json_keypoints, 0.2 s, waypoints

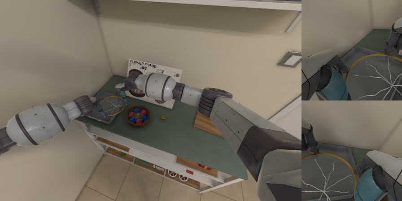R 771 112 75, -10 16 -98, 85 52 0, 76, tips 21 -9 153, 22 121 155, 8 54 93. L 690 249 70, 12 -21 -97, -86 -51 0, 80, tips 17 11 152, 19 -124 154, 8 -55 81. Base. Head -9 48. Camera 127 -12 732, 67 -11 -74, -16 -99 0
{"right": {"points": [782.7, 93.3, 192.6, 730.0, 87.0, 74.6, 812.4, 137.0, 74.5], "thumb": [21.1, -9.2, 153.2], "index": [21.5, 120.8, 155.4], "middle": [8.4, 54.5, 93.3]}, "left": {"points": [675.8, 274.0, 186.0, 647.5, 223.6, 69.6, 733.3, 274.6, 69.5], "thumb": [16.7, 10.6, 152.0], "index": [18.7, -124.4, 153.9], "middle": [8.5, -54.8, 80.5]}, "base": [0.0, 0.0, 0.000], "head": [-0.158, 0.830]}

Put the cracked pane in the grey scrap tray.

{"right": {"points": [811.6, 139.8, 191.6, 766.3, 132.8, 73.6, 829.0, 183.6, 74.1], "thumb": [26.6, 1.8, 155.6], "index": [24.3, 109.4, 157.5], "middle": [8.4, 54.3, 93.7]}, "left": {"points": [685.1, 298.1, 185.4, 670.2, 250.0, 68.4, 737.2, 303.1, 69.3], "thumb": [22.9, 6.2, 154.1], "index": [21.3, -124.4, 154.4], "middle": [8.5, -55.4, 81.1]}}
